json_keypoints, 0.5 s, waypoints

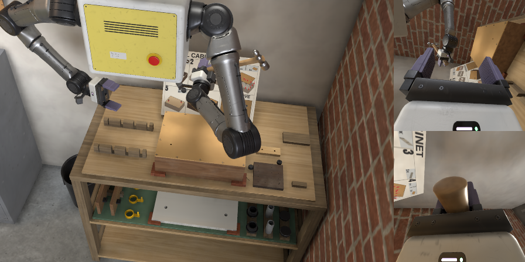R 250 -209 375, 97 -8 24, -15 58 80, 31. L 78 125 299, -34 -94 0, 0 0 -100, 94. Base. Camera -1106 -268 1416, 69 4 -73, 11 -99 5
{"right": {"points": [133.8, -200.2, 345.9, 253.9, -224.2, 354.4, 246.0, -194.8, 395.3]}, "left": {"points": [119.1, 238.2, 299.1, 77.6, 125.6, 242.1, 77.9, 125.3, 355.7]}, "base": [0.0, 0.0, 0.000]}

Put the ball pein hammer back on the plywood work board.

{"right": {"points": [133.5, -201.3, 354.1, 251.4, -216.1, 373.9, 248.3, -203.7, 390.5]}, "left": {"points": [119.5, 238.4, 306.6, 78.0, 125.9, 249.6, 78.3, 125.6, 363.3]}, "base": [0.0, 0.1, 0.000]}
